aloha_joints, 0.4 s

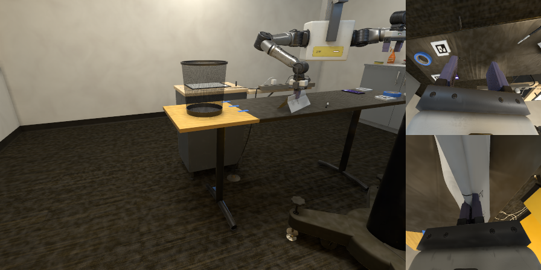R joints 89 49 -117 100 84 -63 -91, 509 -288 809, 1 0 -100, 59 81 0, 2. L joints 110 60 -94 130 106 -94 78, 383 251 1078, 0 0 -100, 14 -99 0, 60. Torso joints 294. Base. Camera 1952 -685 1111, -92 -13 -37, -13 99 -1
[1.912, 1.052, -1.642, 2.265, 1.842, -1.633, 1.359, 0.64, 1.553, 0.854, -2.039, 1.740, 1.466, -1.094, -1.593, 0.02, 0.294, 0.000, 0.000, 0.000]

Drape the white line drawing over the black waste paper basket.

[1.935, 1.049, -1.641, 2.257, 1.865, -1.644, 1.357, 0.64, 1.736, 0.905, -2.025, 1.743, 1.617, -1.232, -1.702, 0.00, 0.285, 0.000, 0.000, 0.000]
